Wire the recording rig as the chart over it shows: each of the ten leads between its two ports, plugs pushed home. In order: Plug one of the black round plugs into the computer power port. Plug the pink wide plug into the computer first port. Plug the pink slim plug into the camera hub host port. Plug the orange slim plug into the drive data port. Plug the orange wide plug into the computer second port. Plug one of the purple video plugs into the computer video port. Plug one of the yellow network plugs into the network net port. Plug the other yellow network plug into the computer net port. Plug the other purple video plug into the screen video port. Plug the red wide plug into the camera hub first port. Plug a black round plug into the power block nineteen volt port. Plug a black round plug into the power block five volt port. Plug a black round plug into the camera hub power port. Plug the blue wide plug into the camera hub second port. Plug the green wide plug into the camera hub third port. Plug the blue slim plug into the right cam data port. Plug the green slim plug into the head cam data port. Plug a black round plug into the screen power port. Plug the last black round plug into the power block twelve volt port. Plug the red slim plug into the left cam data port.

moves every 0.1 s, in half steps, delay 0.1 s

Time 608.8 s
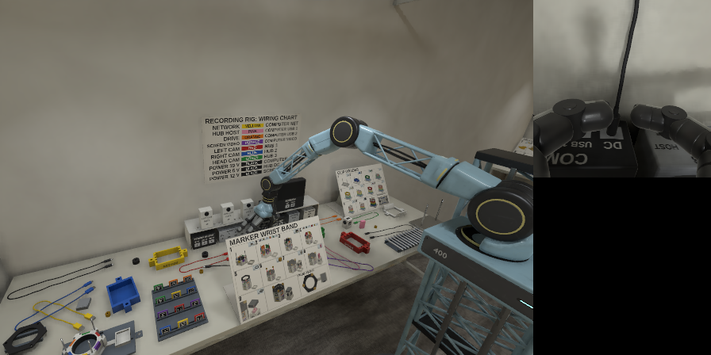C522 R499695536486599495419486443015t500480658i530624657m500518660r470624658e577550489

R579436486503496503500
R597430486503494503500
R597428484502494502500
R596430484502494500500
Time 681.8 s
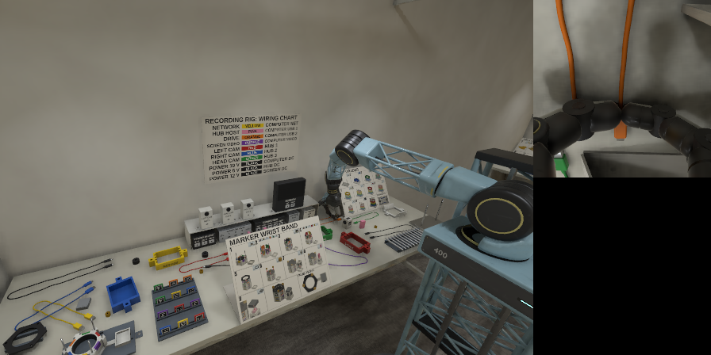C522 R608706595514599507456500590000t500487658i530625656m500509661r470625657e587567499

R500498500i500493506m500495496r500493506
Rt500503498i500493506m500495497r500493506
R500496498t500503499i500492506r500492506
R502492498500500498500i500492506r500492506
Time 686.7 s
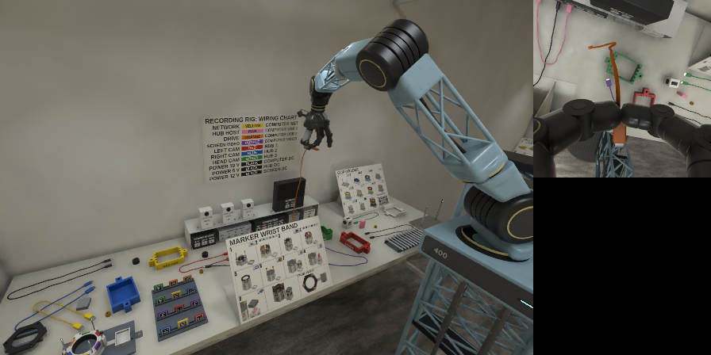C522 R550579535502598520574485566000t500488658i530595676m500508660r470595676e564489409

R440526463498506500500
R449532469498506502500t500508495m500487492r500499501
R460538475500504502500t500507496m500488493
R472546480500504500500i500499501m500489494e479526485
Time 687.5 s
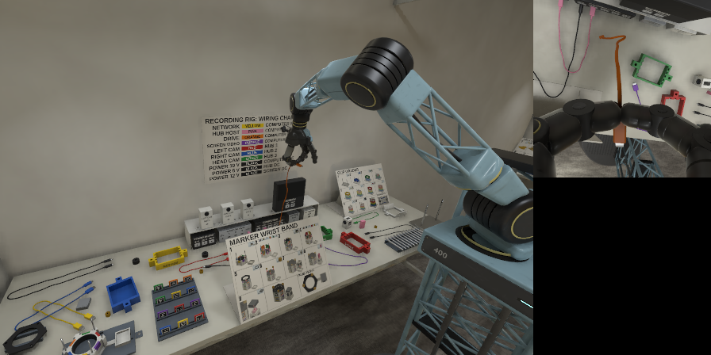C522 R534597523503598519578486561000t500487658i530594677m500508661r470594677e555499400

R540572455t500507496m500488493r500501499e501498476
R548574447502494500500t500508495m500487492e506490471
R553574444502486498500t500509495m500485491
R556570447505472497500t500510494m500484490
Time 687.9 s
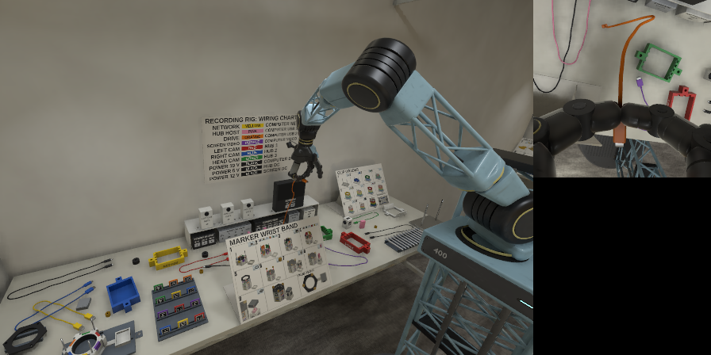C522 R542612515502598520577486562000t500488658i530594676m500508661r470594676e555498396

R555564454505460495500
R550556466506448493500
R546546477508440491500
R537538488506438491500
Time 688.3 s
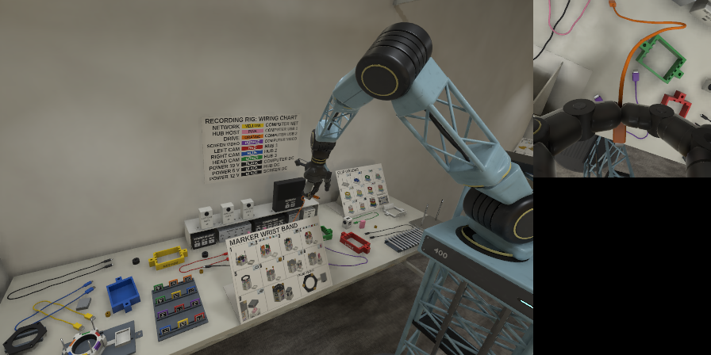C522 R553627505499597524556481581000t500488658i530595676m500507661r470595676e562490396

R531530496504436491500
R523524505504434489500e547466565
R518520510504436489500
R514518509504440489500
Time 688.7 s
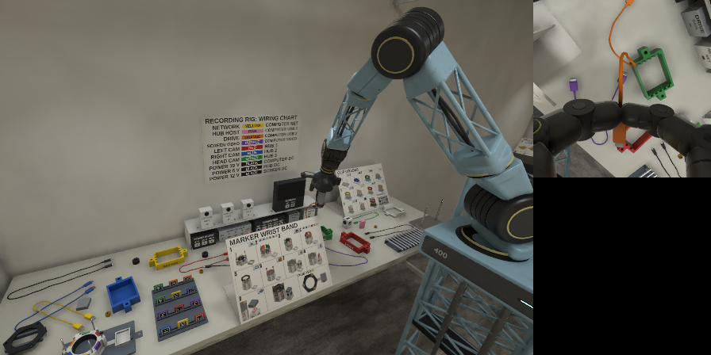C522 R560634504494596526511474596000t500488658i530595676m500508661r470595676e573481409

R516516512506444491500
R516514512506446491500
R512512511506448491500
R508514510506450493500e546488561
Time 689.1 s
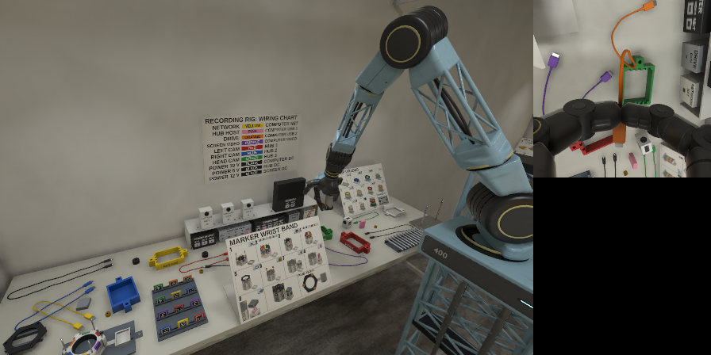C522 R563638507490596527467471590000t500488658i530595676m500508661r470595676e583476423

R507516514506446491500e542494560
R504516517507442487500e538498559
R500516518509440486500e535502555
R496516518509440486500e530506551
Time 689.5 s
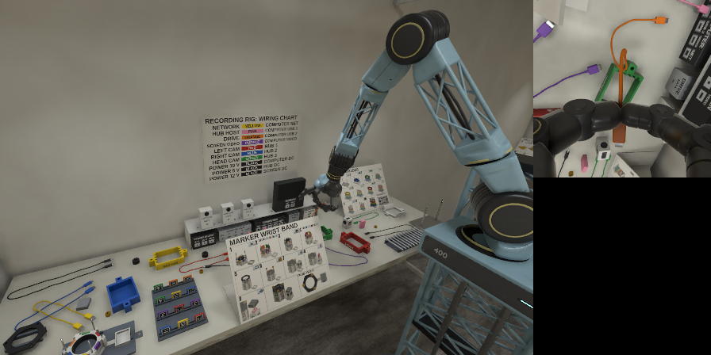C522 R564641509487595527432471567000t500488658i530595676m500508661r470595676e591475436

R496516520511438486500
R495518522513438486500
R495522525513442488500
R492526527510446490500
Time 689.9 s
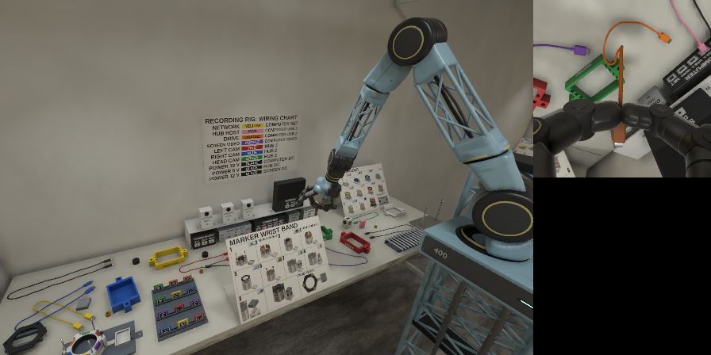C522 R563645514485594529407476527000t500488658i530595676m500508661r470595676e598476447

R489534534510444492500
R484546548510440492500
R477558559508442491500
R470566563506450493500
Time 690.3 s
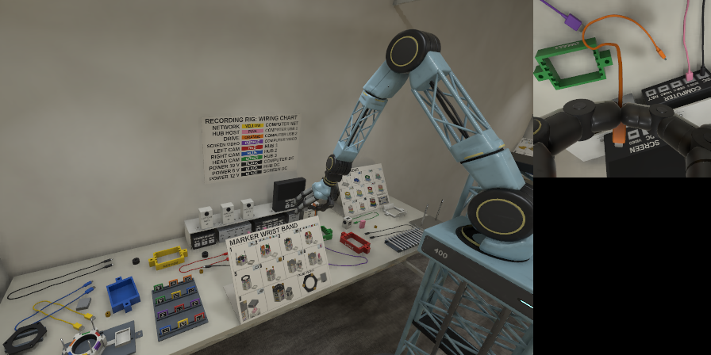C522 R561653522479594529403484483000t500488658i530595676m500508661r470595676e604483463

R468572565503462495500
R473578570498476491500
R480580575492486488500
R485580579487492485500
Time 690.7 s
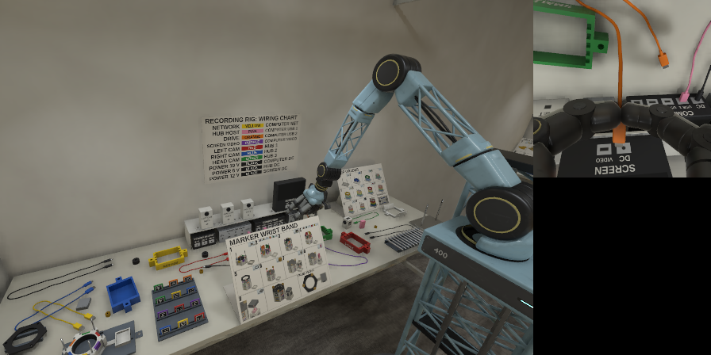C522 R554668536478595523411490455000t500488658i530595676m500507661r470595676e601499478

R493576578483496482500e436600529
R496576575483496482500
R494574564487496483500
R499570551491498486500
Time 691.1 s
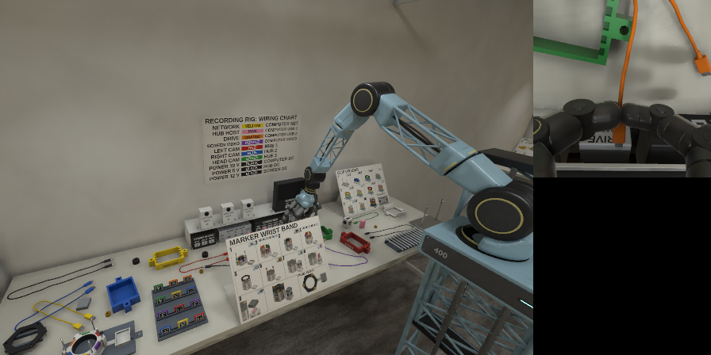C522 R552685552489599511413496451000t500488658i530595676m500507661r470595676e589521487

R499558535495498493500
R498548520498500498500
R499534512t500509494i500499501m500485490r500499501
R499518504502500500500t500507496m500490494
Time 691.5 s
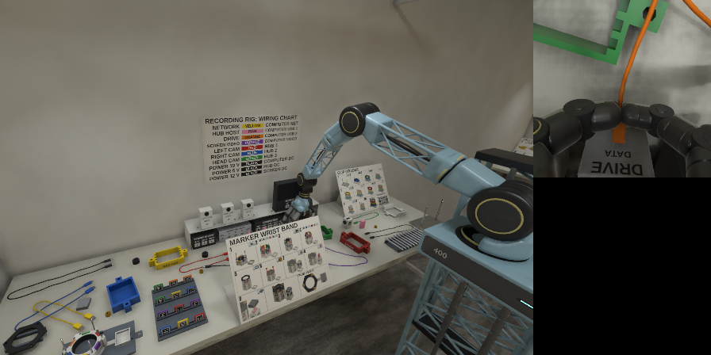C522 R552698560496600505413499450000t500488658i530595676m500507661r470595676e585538491

Rt500505497m500492495
hold
hold
hold
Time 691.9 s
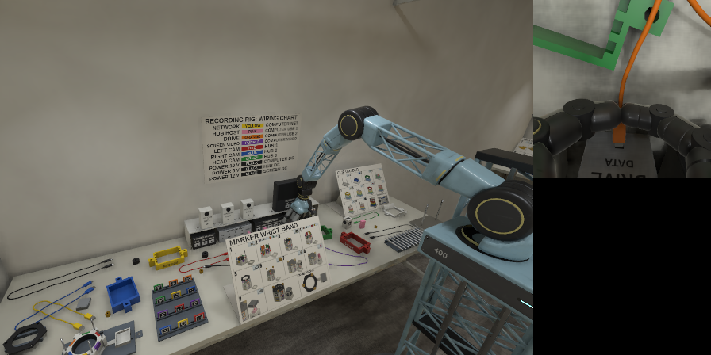C522 R552701561496600506413499450000t500488658i530594677m500508661r470594677e584540492

R498502500
R498506502
R498510502
R497512503
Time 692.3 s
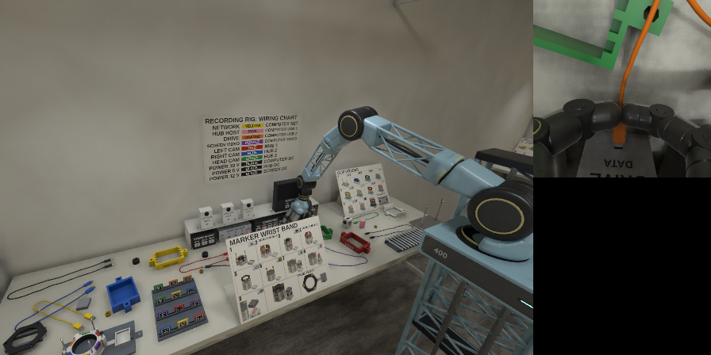C522 R552701561496600506413499450000t500488658i530594677m500508661r470594677e584541492

R497508503
R494506507t500506496m500490494r500501499
Rt500507496m500489493
Rt500508495i500499500m500487492
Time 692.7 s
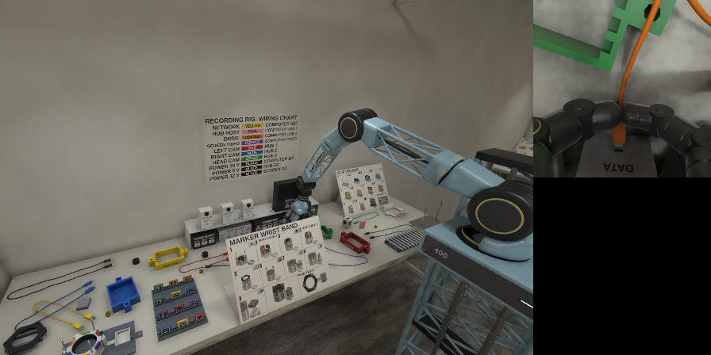C522 R551703562495600505414499450000t500488658i530595676m500507661r470594677e585543493

R500502502t500509494m500486491
Rt500510494m500484490
hold
hold
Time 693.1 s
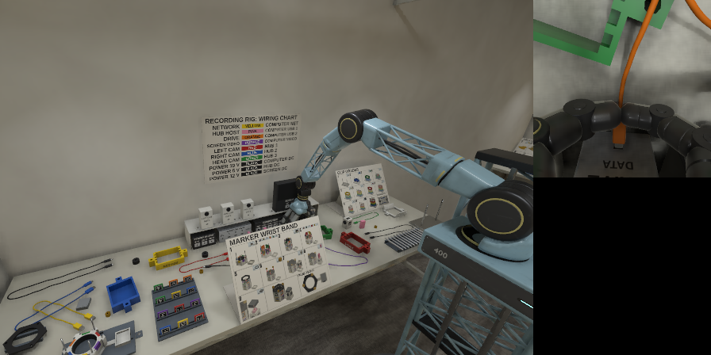C522 R550703563495600505414499450000t500488658i530596675m500507661r470595676e585544493

hold
R500502502
hold
hold
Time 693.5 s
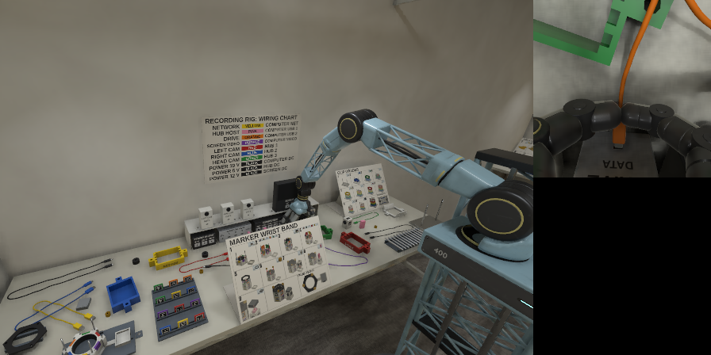C522 R550703563495600505414499450000t500488658i530596675m500507661r470595676e585543493

hold
R497500503502500498500t500513492m500480486
R495496505504498501500t500514491m500479485
R493494505506496501500
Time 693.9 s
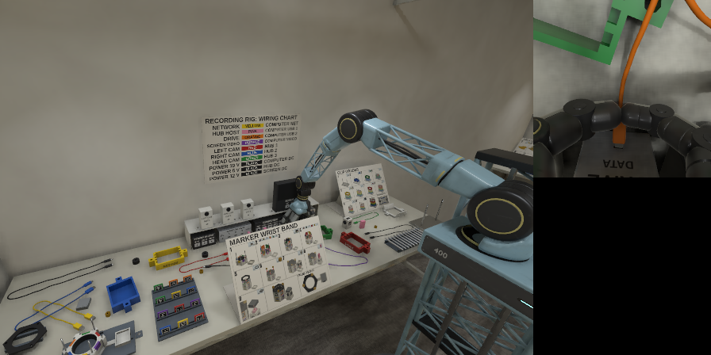C522 R550702563496600505414499450000t500488658i530596675m500508661r470595676e585544493

R492490507506496501500
R490488508506496501500
R490490510504498501500
hold
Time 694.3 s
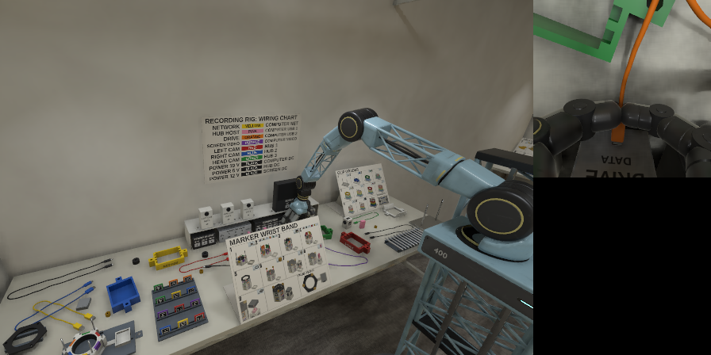C522 R550702563494600508415499447000t500488659i530596676m500507661r470595676e585542493

hold
R489492512
hold
hold
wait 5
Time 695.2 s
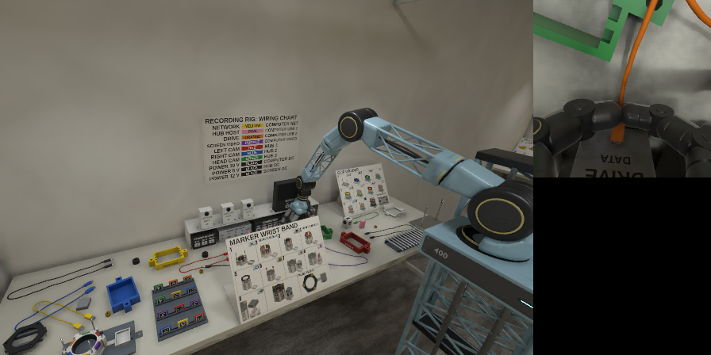C522 R550702563495600508415500448000t500488659i530595676m500507661r470595676e585542493

R487486514502494500500
R487484514502492502500
R485484511501494506500
R485488513498496510500
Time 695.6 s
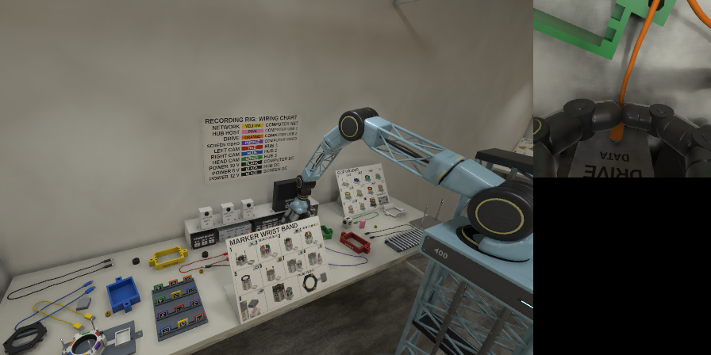C522 R550701563494600507416499445000t500487659i530595676m500507661r470595676e585542493

R487490514502498502500
R489490514505498495500
R489492514
R491494514
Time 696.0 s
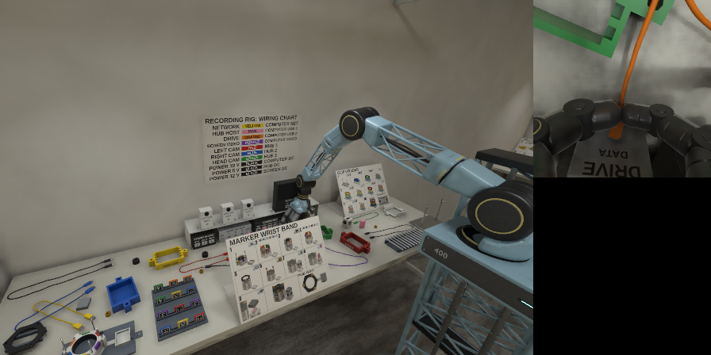C522 R550700563494600507417499445000t500487660i530595676m500507661r470595676e586541493

R491496514
R487496512504498501500
hold
R489492512
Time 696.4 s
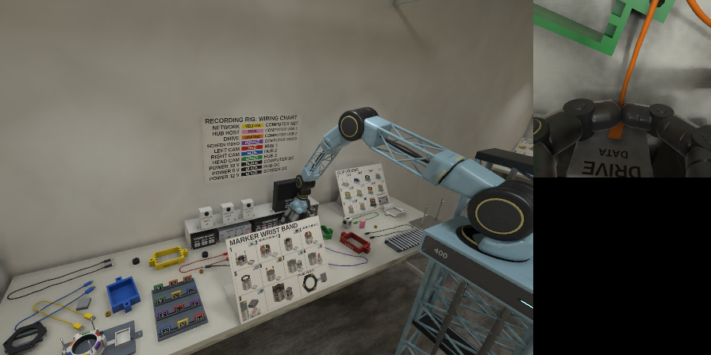C522 R549701563495600508417500445000t500487660i530595676m500507661r470595676e585542493

hold
hold
hold
hold
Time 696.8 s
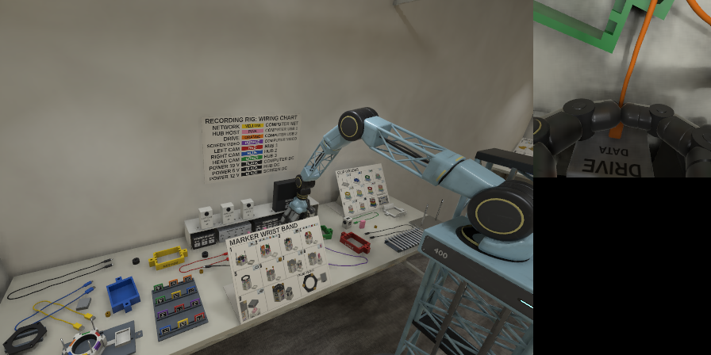C522 R549700564495600508417500445000t500487660i530595676m500507661r470595676e585542493

R492494507
R496494501
R496494499t500510492i500508496m500485489r500508497
R498494498t500500497i500520489m500499496r500517491
R499494496t500494499i500523486m500509499r500522487
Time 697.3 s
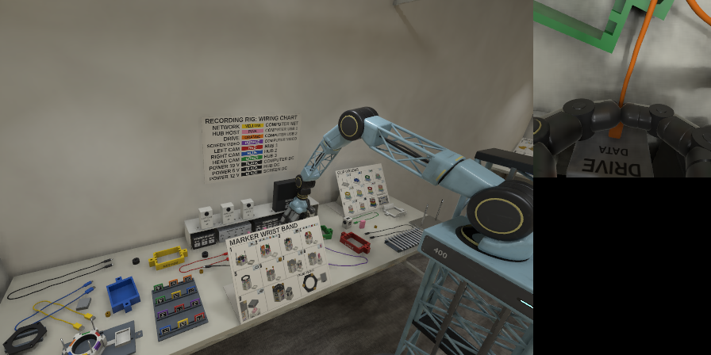C522 R549700564494599508417500445000t500487660i530599674m500507661r470600674e585541493

R501494496t500493499i500519487m500511500r500516489
R503490495t500494499i500512490r500513490
R505484495t500497499i500507494r500505495
R506468493i500504497m500501500r500508493
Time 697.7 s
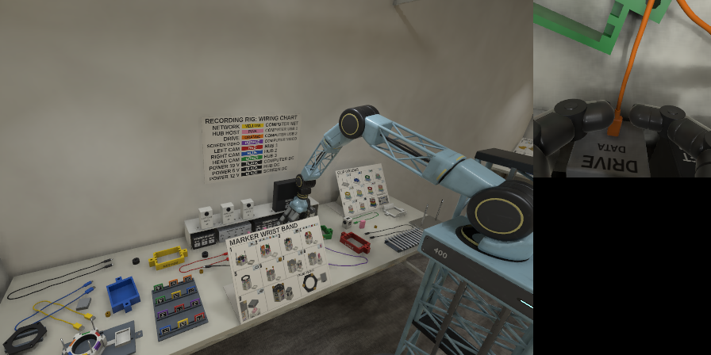C522 R549699563494599509417500444014t500480658i530622659m500517660r470619662e585539492

R505456485500496500500r500504496
R504448452498476502500
R503448421497454505500t500501501
R497448409496440507500
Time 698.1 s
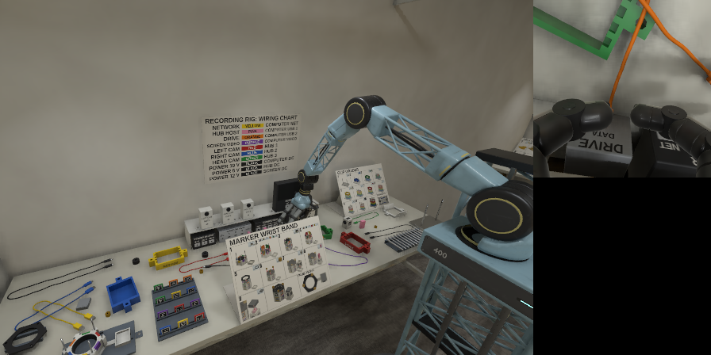C522 R550689556492599507424499435015t500480657i530625657m500518660r470624657e588530490

R489454416496436507500
R478468432494436507500
R468484450493434505500
R456500474491434504500e526528530
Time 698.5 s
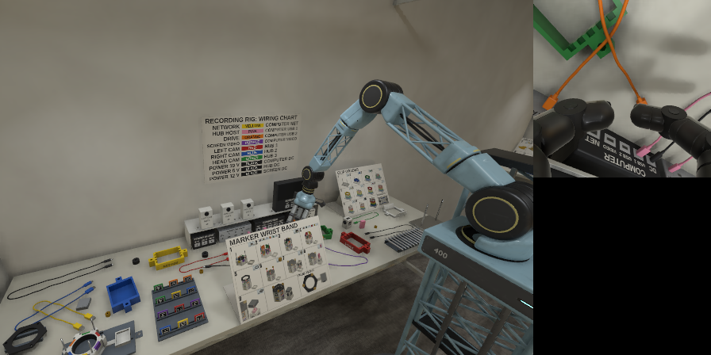C522 R548681540486599501457495410014t500481658i530625657m500518660r470625657e600517491

R446514493491434504500e515552536
R439524509491434504500e508574541
R439526520491440504500e496584536
R460518516493464503500e495558522
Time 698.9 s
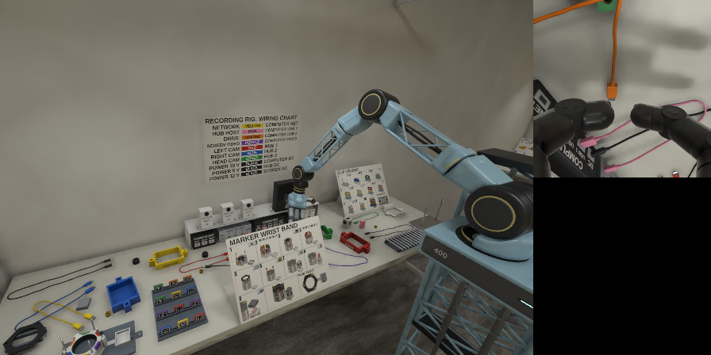C522 R535684538486598487512488401014t500481658i530625657m500518660r470625657e603526497

R485508505498488502500
hold
hold
R500526500500508500500
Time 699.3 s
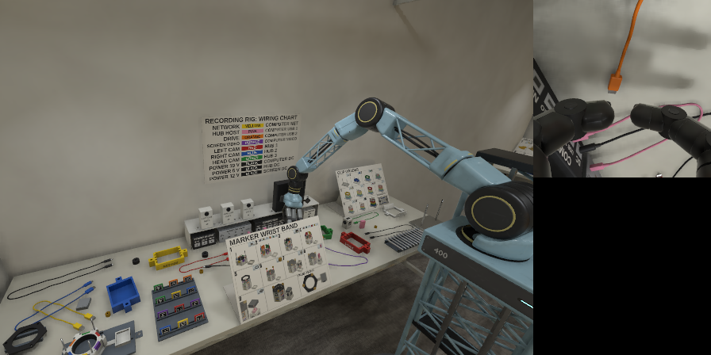C522 R532686539488598483522486403014t500481658i530625657m500518660r470625657e602534500

R502552500500514500500
R505562497500514500500
R505554497502510500500
R501542496
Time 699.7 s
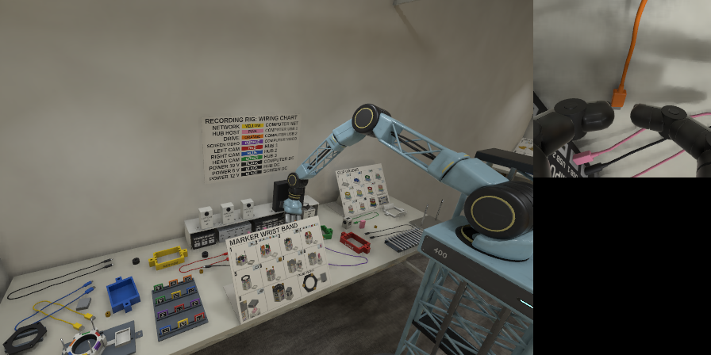C522 R532694539486598484515486402014t500481658i530625657m500518660r470625657e601540502

R498534498
R498524500
R500520498
R500512500
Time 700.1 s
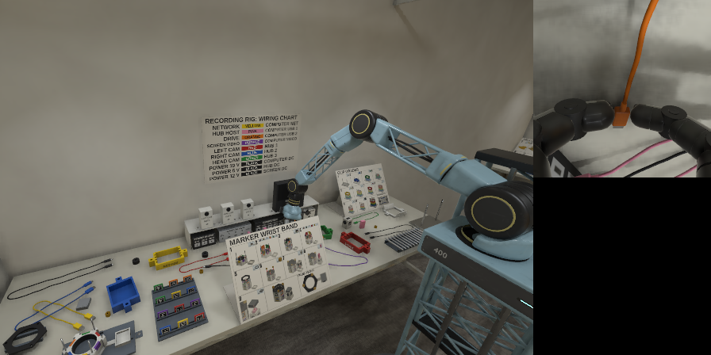C522 R532703539486598485513487402014t500481658i530625657m500518660r470625657e599546503

R500510500500500500500
R500506500
hold
hold
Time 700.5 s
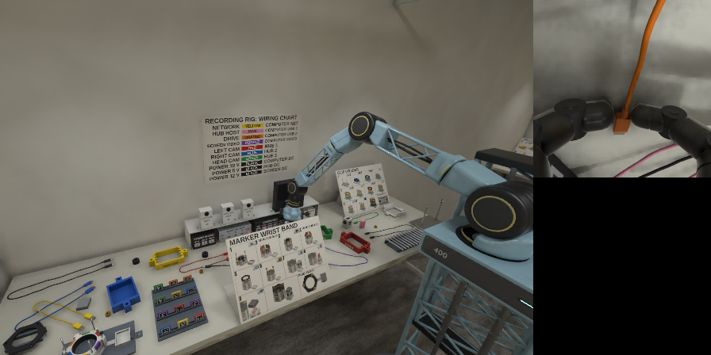C522 R532705539486598485513486402014t500481658i530625657m500518660r470625657e599548503

Rt500503500m500496500
Rt500505500m500495500
Rm500495500
Rt500501500m500498500
Rt500501498i500499501m500496497r500498502
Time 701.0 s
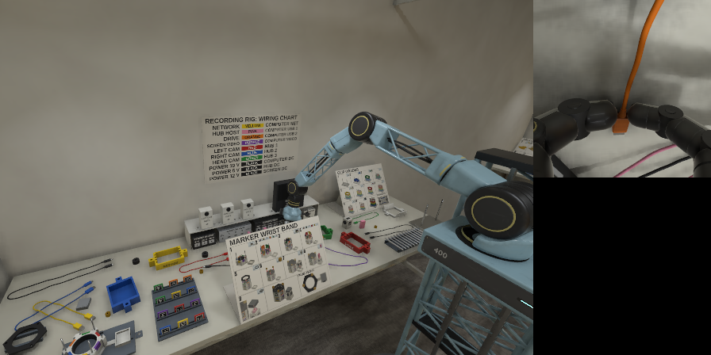C522 R532705539486598485513487402008t500483659i530625657m500515661r470625657e599548503

Rt500502497i500495504m500494496r500494505
Ri500492507r500493506
R500496500t500504498i500493506r500492506
Ri500492506m500495498r500492506
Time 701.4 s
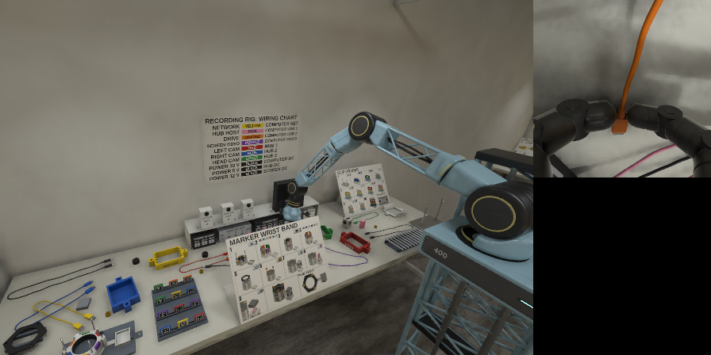C522 R532705539486598485513487402008t500482658i530619662m500514660r470619662e599548503

Rr500492506
R500494500i500495503r500492505
R500486500i500494504r500492505
R500476500i500493504m500494497r500492505
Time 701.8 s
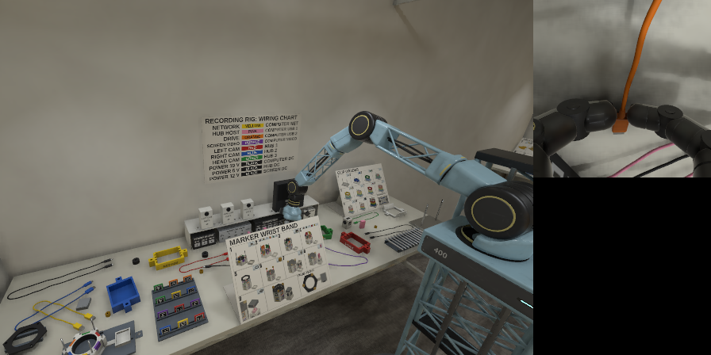C522 R532704539486598485513487402008t500483658i530611668m500515660r470609669e599547503

R500470500i500493504r500493504
R500464498
R500464498i500495503r500497502
R500470500
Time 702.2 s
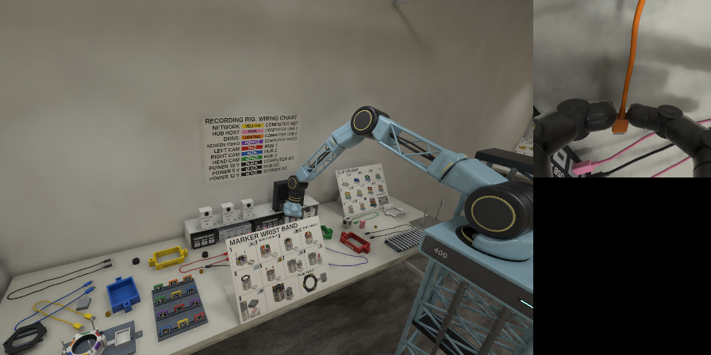C522 R532697539486598485513487402008t500483658i530604672m500515660r470601673e600542502

R500486500
hold
hold
hold
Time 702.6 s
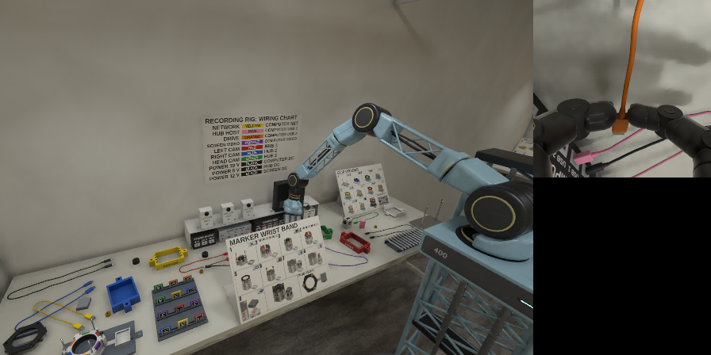C522 R532694539486598485513487402008t500483658i530601674m500515660r470600674e601539501

R498452498500502500500t500506497i500501499m500491495r500501499
R495408497500506502500t500509495m500486492
R494394501499514504500t500510494i500498501m500484491r500499500
R494414501497522503500i500496502r500496502
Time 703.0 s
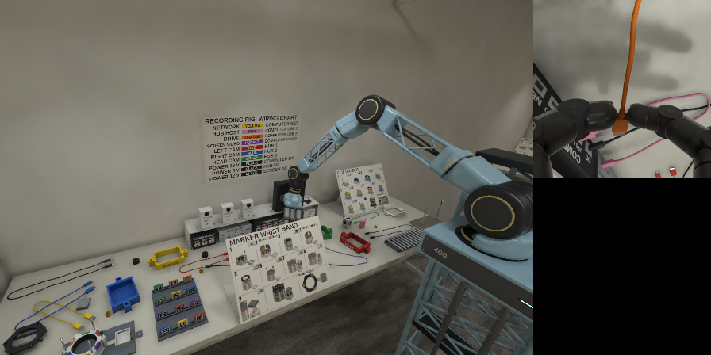C522 R531685539485598485511487401008t500483658i530601673m500515660r470601674e602531499

R487438503497534505500i500495502r500495502
R481458502498544508500
R477476501500556510500i500498501
R473492500501564513500e485472476
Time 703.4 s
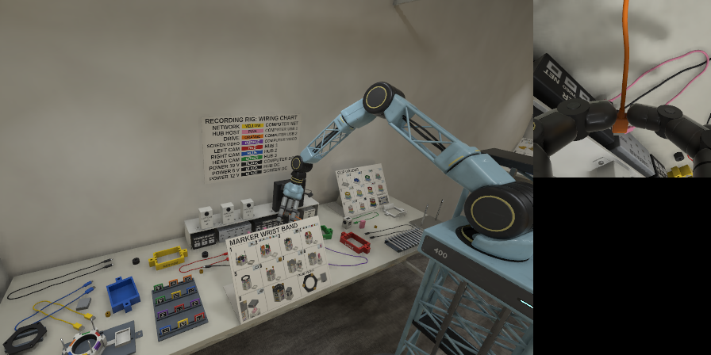C522 R528670539476597490482486403008t500483659i530596676m500514660r470596676e606520495

R471500500503568513500e473474472
R469502500505568513500e464478468
R471508500506564511500e453484463
R473518500506560509500
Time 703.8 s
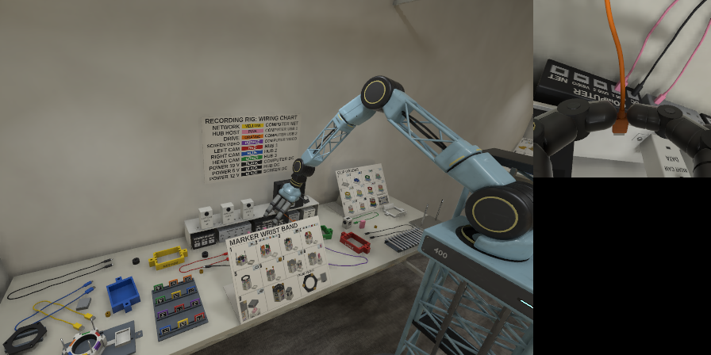C522 R522670540466594507439483423008t500483659i530596676m500514660r470595676e600514489

R475538501507550508500
R480558498507536506500
R490576500505522503500i500499500r500499501
R495584503504514501500
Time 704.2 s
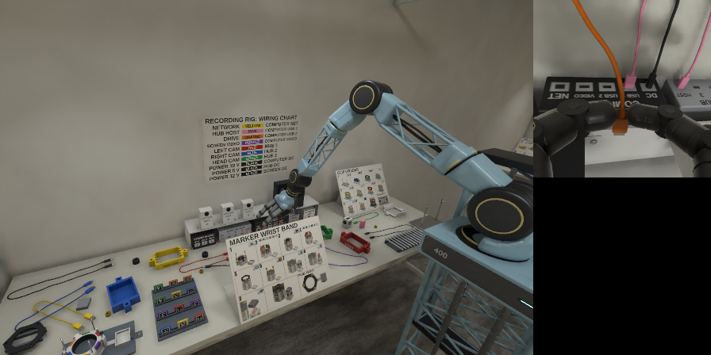C522 R517679540466592521418482446008t500483659i530595676m500514660r470595676e589517484

R497584503
R495576503502502500500
R497560505
R499544506
